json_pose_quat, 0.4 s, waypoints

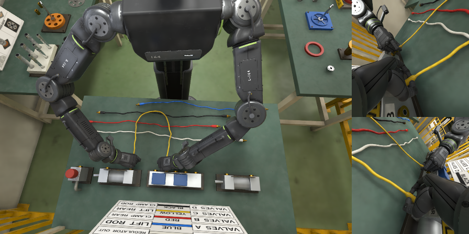R 435 -225 35, 15 -2 -99, 12 99 0, 3, tips 16 28 90, 15 50 91, 5 38 52, -9 36 47, -18 35 43. L 459 -63 34, 15 -1 -99, 9 100 0, 3, tips 16 -28 90, 16 -49 92, 5 -38 53, -9 -36 47, -18 -35 43. Base. Camera 546 -10 950, -34 1 -94, 5 100 -1
{"right": {"position": [0.435, -0.225, 0.035], "rotation": [0.074, 0.060, 0.995, -0.006], "gripper": 0.003, "thumb": [0.016, 0.028, 0.090], "index": [0.015, 0.050, 0.091], "middle": [0.005, 0.038, 0.052], "ring": [-0.009, 0.036, 0.047], "little": [-0.018, 0.035, 0.043]}, "left": {"position": [0.459, -0.063, 0.034], "rotation": [0.076, 0.044, 0.996, -0.002], "gripper": 0.003, "thumb": [0.016, -0.028, 0.090], "index": [0.016, -0.049, 0.092], "middle": [0.005, -0.038, 0.053], "ring": [-0.009, -0.036, 0.047], "little": [-0.018, -0.035, 0.043]}, "base": [0.000, 0.000, 0.000]}

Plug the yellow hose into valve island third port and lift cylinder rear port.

{"right": {"position": [0.439, -0.227, 0.035], "rotation": [0.093, 0.060, 0.994, -0.004], "gripper": 0.000, "thumb": [0.016, 0.036, 0.087], "index": [0.016, 0.043, 0.088], "ring": [-0.009, 0.035, 0.047]}, "left": {"position": [0.460, -0.063, 0.035], "gripper": 0.000, "thumb": [0.015, -0.035, 0.087], "index": [0.017, -0.041, 0.087], "middle": [0.005, -0.037, 0.053]}}
